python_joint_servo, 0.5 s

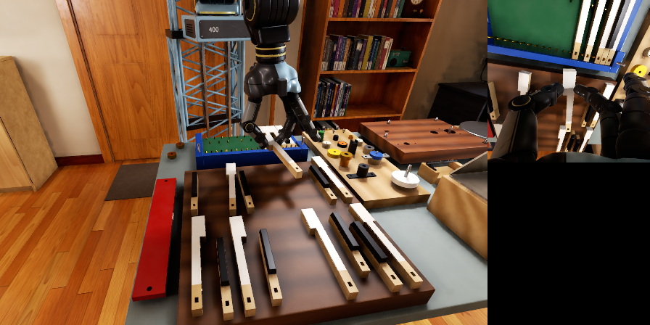R joints 20 45 11 112 -8 25 -87, 657 -89 75, 1 8 -100, 13 99 8, 17, tips 0 -21 175, 30 105 172, 0 19 177, -30 102 174. Torso joints 580. Camera 1136 -387 337, -78 37 -51, 42 91 1
arm.servo_j([0.346, 0.777, 0.200, 1.954, -0.143, 0.433, -1.514])
arm.gripper.move(0.017)
arm.move_thumb(0.000, -0.021, 0.175)
arm.move_index(0.030, 0.105, 0.172)
arm.move_middle(0.000, 0.019, 0.177)
arm.move_ring(-0.030, 0.102, 0.174)
torso.move(0.580)

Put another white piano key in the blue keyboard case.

arm.servo_j([0.342, 0.674, 0.184, 2.242, -0.126, 0.250, -1.434])
arm.gripper.move(0.002)
arm.move_thumb(0.000, -0.009, 0.171)
arm.move_index(0.030, 0.101, 0.174)
arm.move_middle(0.000, 0.000, 0.170)
arm.move_ring(-0.030, 0.108, 0.171)
